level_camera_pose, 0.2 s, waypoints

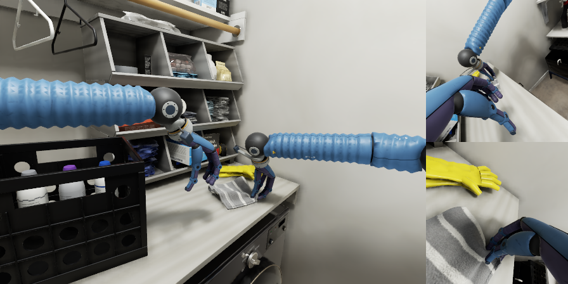R 189 412 796, -23 97 -3, 81 21 54, 2, tips 11 28 144, 23 44 143, 4 46 142, -11 42 138. L -25 258 555, 0 100 0, -78 0 -63, 58, tips 15 -5 144, 23 -78 142, 6 -78 142, -10 -79 138. Camera 432, 1 24 97, 100 -5 0
R547603449477597497581521554002t500500500i500500500m500500500r500500500 L494565389500600500422500437058t500500500i500500500m500500500r500500500

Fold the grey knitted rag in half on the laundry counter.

R547601449479598497580519557000t506541493i493479488m501487493r500499500 L494565389500600500425500433058t500499500
